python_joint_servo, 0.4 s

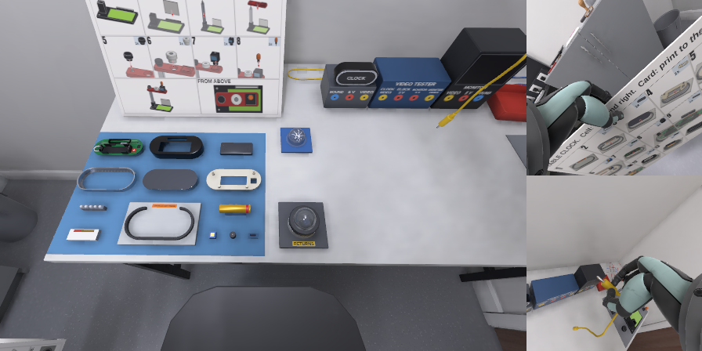R joints 132 79 -83 96 133 -145 153, 536 -330 1198, 15 -5 -99, 50 -86 12, 0, tips 15 30 90, 16 48 92, 6 38 52. L joints -62 12 52 105 60 -49 48, -127 631 731, -1 -1 -100, -1 -100 1, 0, tips 13 -38 103, 18 -47 104, 4 -48 104. Torso joints 170. Base. Head 0 49. Camera 179 1 1266, 48 0 -88, 0 -100 0
right.servo_j([2.304, 1.370, -1.455, 1.682, 2.324, -2.532, 2.667])
right.gripper.move(0.000)
right.move_thumb(0.015, 0.030, 0.090)
right.move_index(0.016, 0.048, 0.092)
right.move_middle(0.006, 0.038, 0.052)
left.servo_j([-1.084, 0.201, 0.912, 1.837, 1.050, -0.855, 0.838])
left.gripper.move(0.000)
left.move_thumb(0.013, -0.038, 0.103)
left.move_index(0.018, -0.047, 0.104)
left.move_middle(0.004, -0.048, 0.104)
torso.move(0.170)
base.move(0.000, 0.000, 0.000)
head.move(0.001, 0.852)

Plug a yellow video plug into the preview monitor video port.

right.servo_j([2.323, 1.469, -1.616, 1.880, 2.278, -2.379, 2.751])
right.move_thumb(0.016, 0.036, 0.087)
right.move_index(0.017, 0.042, 0.089)
left.servo_j([-1.086, 0.200, 0.913, 1.840, 1.051, -0.855, 0.839])
left.move_thumb(0.016, -0.059, 0.092)
left.move_index(0.016, -0.028, 0.093)
left.move_middle(0.004, -0.039, 0.100)
